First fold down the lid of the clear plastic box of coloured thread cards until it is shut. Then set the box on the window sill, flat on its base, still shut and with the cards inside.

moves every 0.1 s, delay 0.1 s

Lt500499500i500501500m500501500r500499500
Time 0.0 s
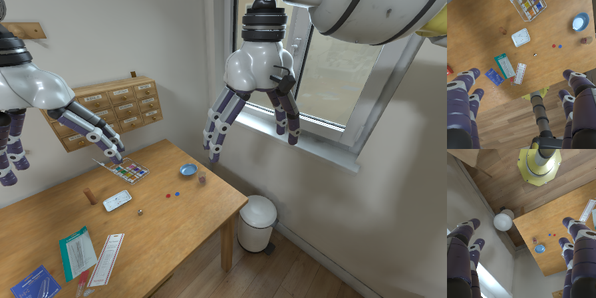C535 R517568357500600500406500467202t529383735i529616735m471616735r471384735e631508339 L395576346500600500594500533202t529617735i529383734m471383734r471617734e312545281

L498504506502498502500t500488500i500512500m500512500r500488500e499494497
L495511515505495506500t500488500i500512500m500512500r500488500e500481494
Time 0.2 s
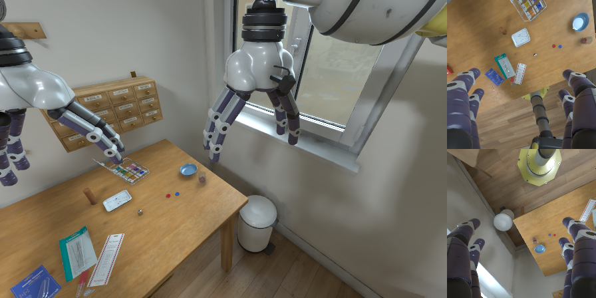C535 R517568357500600500406500467202t529383735i529616735m471616735r471384735e631508339 L394576347500600500594500534202t529616735i529384735m471384735r471616735e312545281

L492520526508491510500t500490500i500511500m500511500r500489500e503470493
L489527535512487514500t500494500i500511500m500511500r500489500e507464495
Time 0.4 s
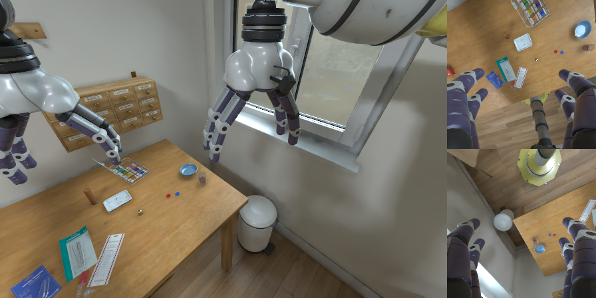C535 R517568357500600500406500467202t529383735i529616735m471616735r471384735e631508340 L393580351494600504592504538185t529605735i529395735m471395735r471605735e312542280

L487531540515485515500t500495500i500511500m500511500r500489500e512460497
L485532543517485516500t500495500i500511500m500511500r500489500e515463501
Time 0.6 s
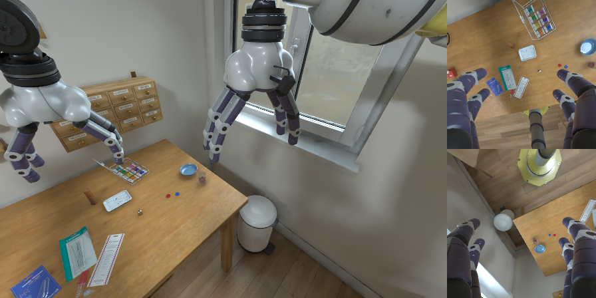C535 R517568357500600500406500467202t529383735i529616735m471616735r471384735e631508339 L390586359482598510587511549174t529601735i529402735m471402735r471598735e314534280

L486529539517488514500t500493500i500511500m500511500r500489500e514480507
L488526533516491511500t500492500i500511500m500511500r500489500
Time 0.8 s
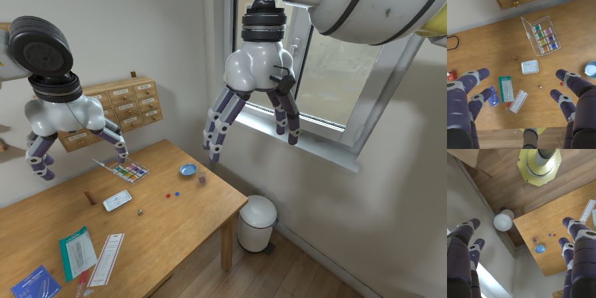C535 R517568357500600500406500467202t529383735i529616735m471616735r471384735e631508340 L386593369469594517579515559164t529598735i529408735m471408735r471592735e318526281

L490523529515492509500t500492500i500504500m500504500r500496500
L490523529515492509500t500491500i500504500m500504500r500496500
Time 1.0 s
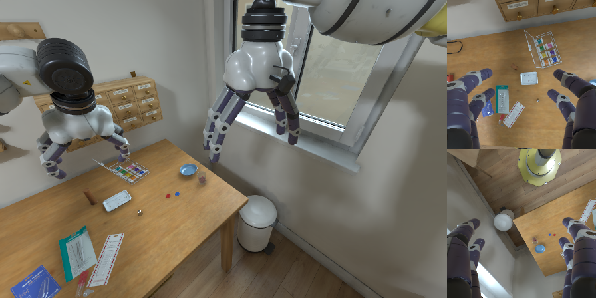C535 R517568357500600500406500467202t529383735i529616735m471616735r471384735e631507339 L383598376461589523573515566151t529592735i529415735m471415735r471585735e321524284

L489526533515492510500t500491500i500504500m500504500r500496500
L487532540517492511500t500501500i500505500m500505500r500495500
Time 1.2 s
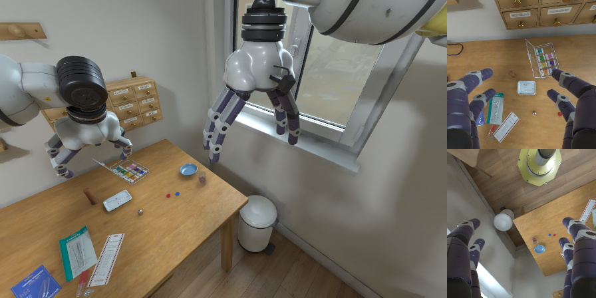C535 R517567357500600500406500467202t529383735i529616735m471616735r471384735e631507340 L380602382453584529568513572144t529586735i529416735m471416735r471584735e323526288

L485535543517492511500t500492500i500519500m500519500r500481500
L485534542517493510500t500497500i500501500m500501500r500499500e519517524
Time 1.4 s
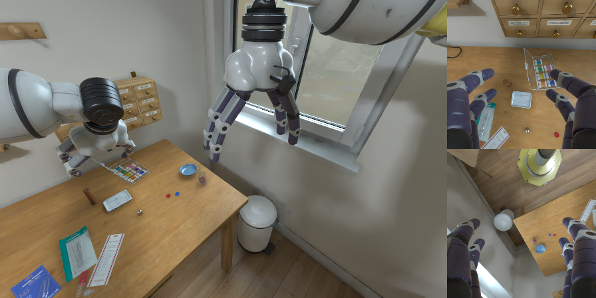C535 R517568357500600500406500467202t529383735i529616735m471616735r471384735e631507339 L377609391445576534561509579140t529586735i529420735m471420735r471580735e327529293

L488528535515495508500t500491500i500507500m500507500r500493500
L491523528512497506500t500501500i500491500m500491500r500509500
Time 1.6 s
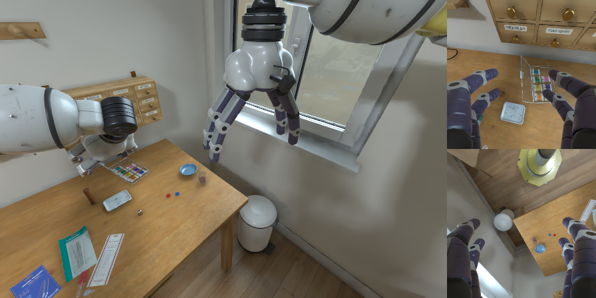C535 R517567357500600500406500467202t529383735i529616735m471616735r471384735e631507339 L373615400437568538555505583128t529580735i529426735m471426735r471574735e332533299

L495514517508499504500
L498507507
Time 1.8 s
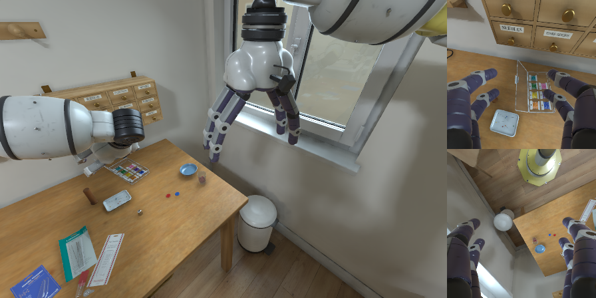C535 R517567357500600500406500467202t529383735i529616735m471616735r471384735e631507339 L371619406434563540553501585130t529579735i529424735m471424735r471576735e335536303

hold
L500499500
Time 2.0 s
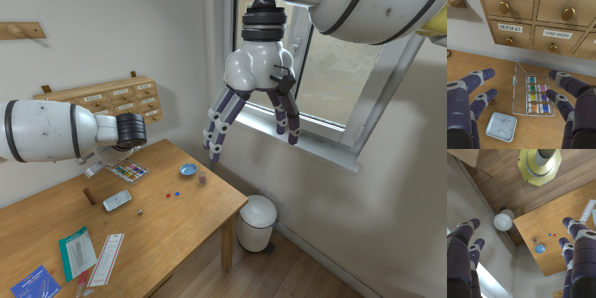C535 R517567357500600500406500467202t529383735i529616735m471616735r471384735e631507339 L371620406433562541553501585135t529581735i529420735m471420735r471580735e336537304

hold
hold
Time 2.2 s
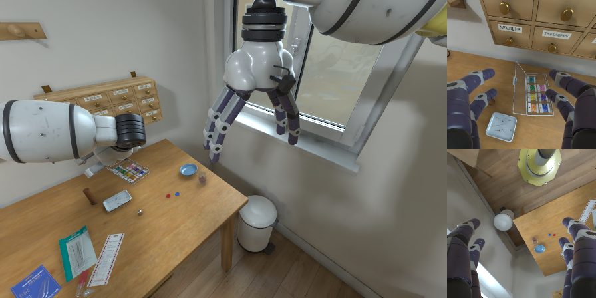C535 R517567357500600500406500467202t529383735i529616735m471616735r471384735e631508339 L371620407433562542554500584135t529581735i529420735m471420735r471580735e336537304

L499510507
L499519515
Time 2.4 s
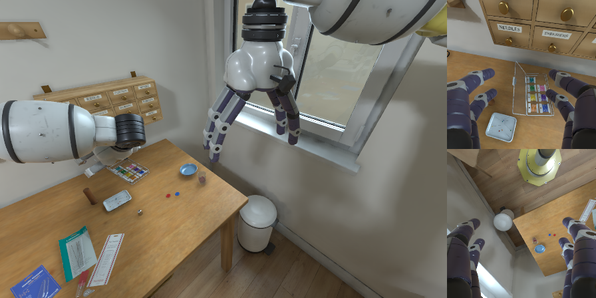C535 R517567357500600500406500467202t529383735i529616735m471616735r471384735e631508339 L371620407434562542554500584135t529581735i529420735m471420735r471580735e336537304

L499526521
L502525522
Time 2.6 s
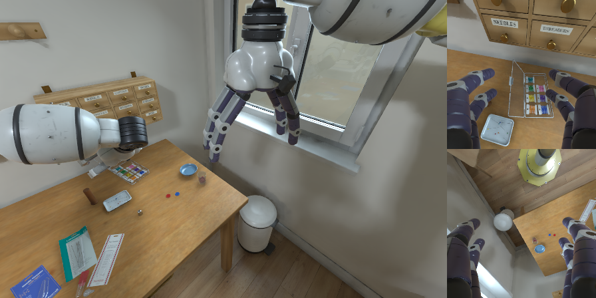C535 R517567357500600500406500467202t529383735i529616735m471616735r471384735e631507339 L371625411433562542553500585135t529581735i529420735m471420735r471580735e337539305

L506516521
L509508522
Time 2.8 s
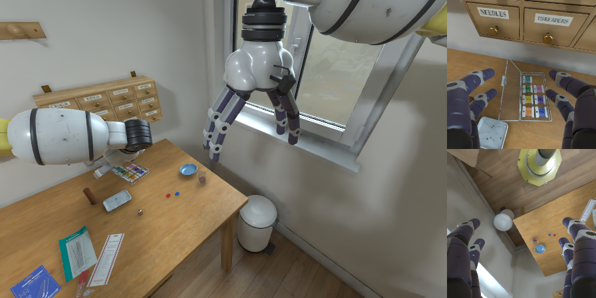C535 R517567357500600500406500467202t529383735i529616735m471616735r471384735e631507339 L371630415433562541553501585135t529581735i529420735m471420735r471580735e340543308

L512500523
L514496522
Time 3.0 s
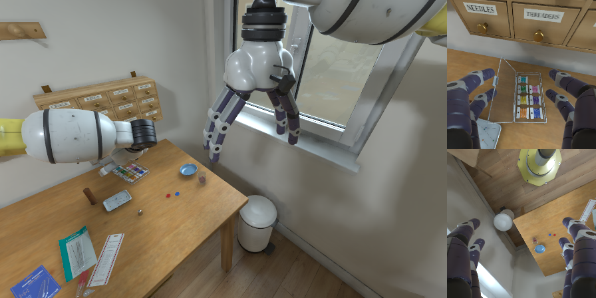C535 R517567357500600500406500467202t529383735i529616735m471616735r471384735e631507339 L373631420433562541553501585135t529581735i529420735m471420735r471580735e343545311

L516494523
L517495525e522497512
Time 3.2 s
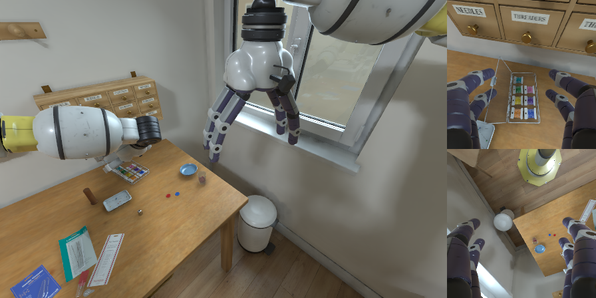C535 R517567357500600500406500467202t529383735i529616735m471616735r471384735e631507340 L376630425433562541553501585135t529581735i529420735m471419735r471580735e347545314

L518498527e524500513
L519501528
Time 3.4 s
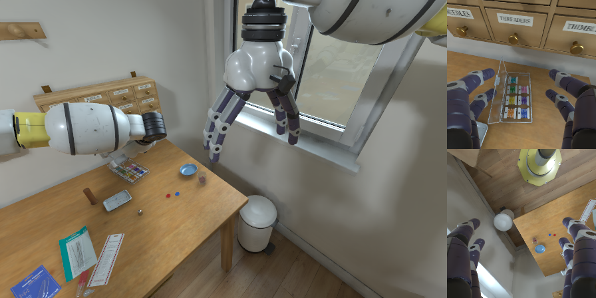C535 R517568357500600500406500467202t529383735i529616735m471616735r471384735e631508339 L380630431433562541553501585135t529581735i529420735m471419735r471580735e353545317

L517509525
L516515524
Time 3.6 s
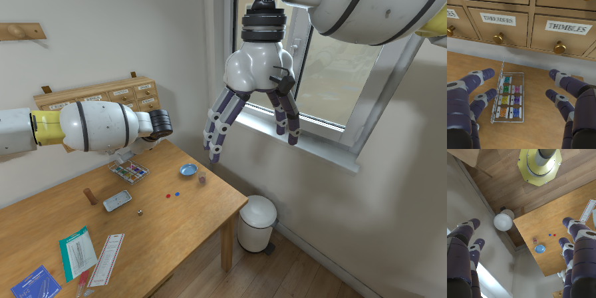C535 R517568357500600500406500467202t529383735i529616735m471616735r471384735e631508340 L383630436433562541553501585135t529581735i529420735m471419735r471580735e359546320

L513520519
L510522515
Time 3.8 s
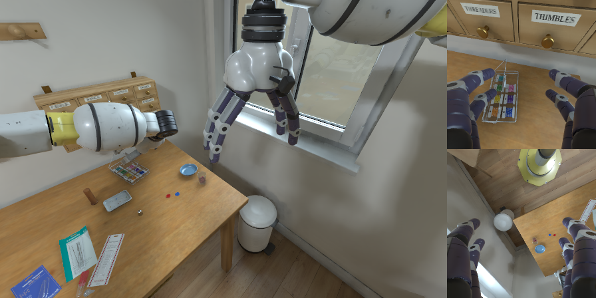C535 R517568357500600500406500467202t529383735i529616735m471616735r471384735e631508340 L386634441433562540552501585135t529581735i529420735m471419735r471580735e364549323

L506522509
L504520506
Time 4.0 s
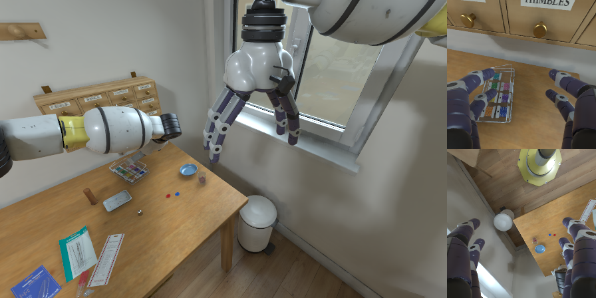C535 R517568357500600500406500467202t529383735i529616735m471616735r471384735e631508340 L388639444433562541552501585135t529581735i529420735m471419735r471580735e368553325

L503518503
L501515501
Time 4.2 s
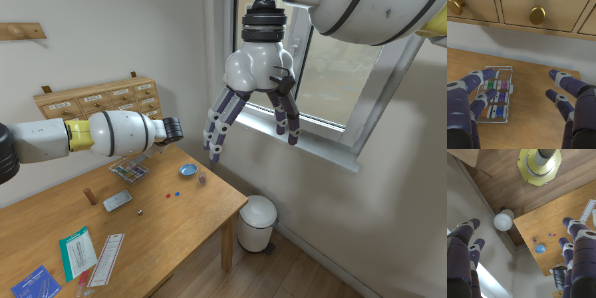C535 R517568357500600500406500467202t529383735i529616735m471616735r471384735e631508340 L389643445433562541553501585135t529581735i529420735m471419735r471580735e370555326

L500509500
L500503500
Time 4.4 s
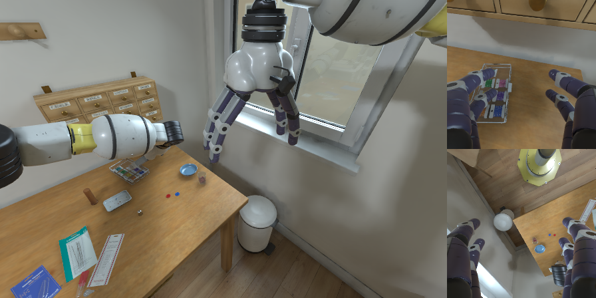C535 R517568357500600500406500467202t529383735i529616735m471616735r471384735e631508339 L389646445433561542553500585135t529581735i529420735m471419735r471580735e371557326

hold
hold
L496496494
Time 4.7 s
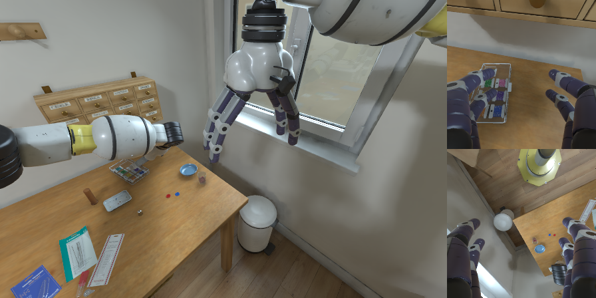C535 R517568357500600500406500467202t529383735i529616735m471616735r471384735e631508340 L389646445433561542554500584135t529581735i529420735m471419735r471580735e370558326

L492492488
L487492482
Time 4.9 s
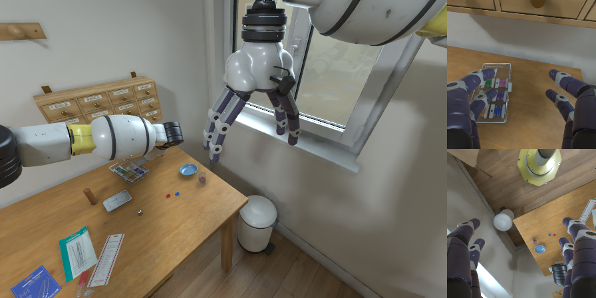C535 R517568357500600500406500467202t529383735i529616735m471616735r471384735e631508339 L389646444433562542554500584135t529581735i529420735m471419735r471580735e369557326

L485497478
L483500476
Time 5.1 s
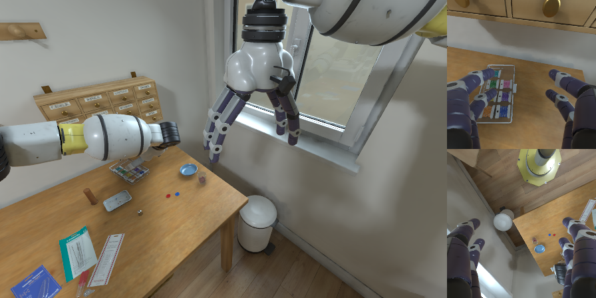C535 R517568357500600500406500467202t529383735i529616735m471616735r471384735e631508340 L386643441434561543554500584135t529581735i529420735m471419735r471580735e365555324

L483501476
L484501476
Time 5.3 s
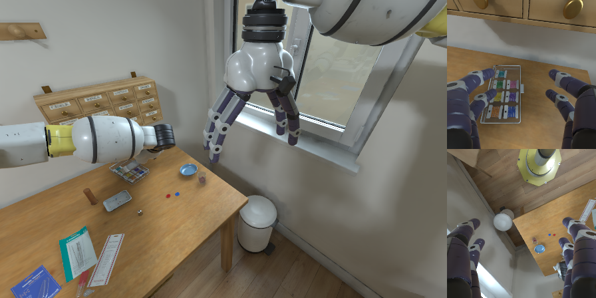C535 R517568357500600500406500467202t529383735i529616735m471616735r471384735e632508339 L383644435434561543554499584135t529581735i529420735m471419735r471580735e359554321

L485502478
L489508484499499500500
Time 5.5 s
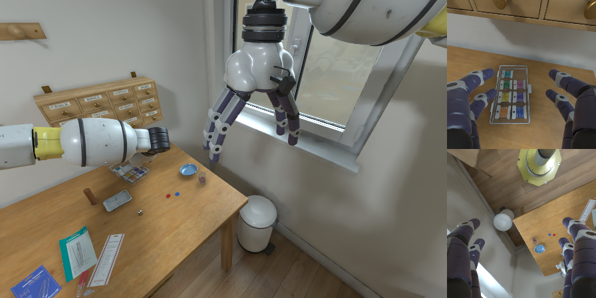C535 R517568357500600500406500467202t529383735i529616735m471616735r471384735e632508340 L380644430434561544555499584135t529581735i529420735m471419735r471580735e353553318

L493514491
L498519497
